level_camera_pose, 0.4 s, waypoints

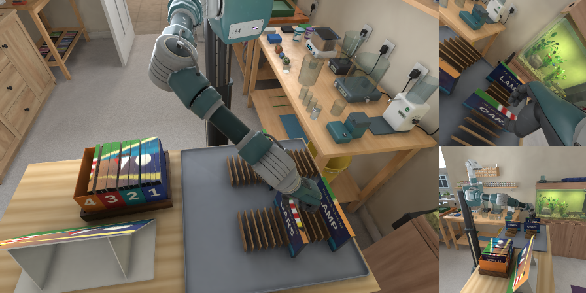R 224 597 300, 1 99 -12, 99 1 14, 31, tips 14 24 124, 24 70 125, 7 70 125, -10 41 66, -21 39 60. Base. Camera 757, 1 76 65, 100 -1 0
R556649325501599488599501514031t500500500i500500500m500500500r500500500l500500500 B500500500

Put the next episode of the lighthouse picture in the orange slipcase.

R556649324501599488599501514031l499500500
